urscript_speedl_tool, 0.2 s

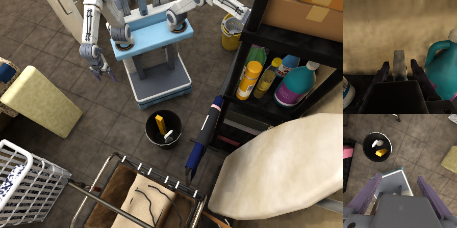R -436 1021 673, 0 100 0, -99 0 13, 80. L 510 805 688, 90 31 -29, -31 1 -95, 48. Camera 2014, -7 91 40, 100 8 0

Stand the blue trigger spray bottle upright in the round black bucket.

speedl(in_tool([0.000, 0.000, 0.000, 0.00, 0.00, 0.00]), a=5) # right
rq_move(0) # right
speedl(in_tool([0.008, 0.000, 0.030, 0.00, 0.00, 0.00]), a=5) # left
rq_move(103) # left
